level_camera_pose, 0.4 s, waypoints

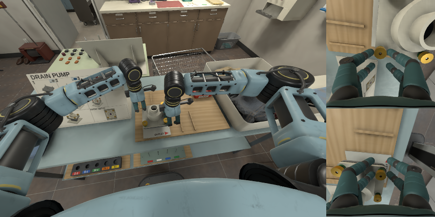R 35 464 267, 0 100 0, 26 0 -97, 26, tips 19 -20 131, 19 22 131, -19 22 131, -19 -21 131. L -120 465 344, 0 100 0, 26 0 -96, 26, tips 19 21 131, 19 -22 131, -19 -21 131, -19 21 131. Base. Head -9 54. Camera 583, 0 82 58, 100 0 0
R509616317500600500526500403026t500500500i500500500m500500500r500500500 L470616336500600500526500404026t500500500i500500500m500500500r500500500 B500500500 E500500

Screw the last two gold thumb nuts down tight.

R508616317500600500523500403011t500507500i500494500m500494500r500507500 L470616336500600500523500403006t500480492i500529487m500529487r500471487
